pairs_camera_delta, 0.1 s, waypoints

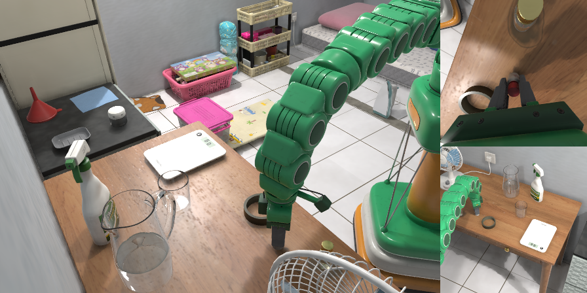R 135 204 854, 6 80 59, -21 59 -78, 26. Camera 717, -6 -80 -59

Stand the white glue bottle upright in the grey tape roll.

position x=-1 y=-16 z=-12 rotation rx=+0.1 ry=+0.1 rz=-0.2 grip=-4
